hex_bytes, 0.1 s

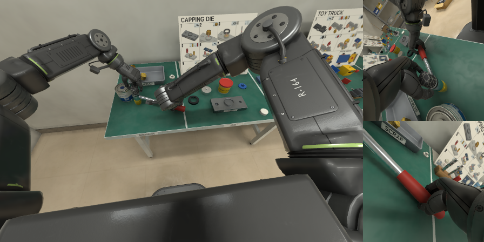R -39 480 387, 0 100 0, 23 0 97, 0, tips 13 33 102, 20 46 104, 5 44 104, -9 36 46, -18 35 42. L -216 395 436, -11 99 6, -98 -12 15, 27, tips 12 -12 104, 13 -67 106, 6 -37 62, -8 -34 56, -18 -33 50. Base. Camera 493, 0 84 55, 100 0 0

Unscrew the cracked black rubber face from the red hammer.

800800800800800800FE1800800800800800800800800800800800800800800800800800800800800800B0B7FD7EC8008008287F3800800800800800800800800800800800800
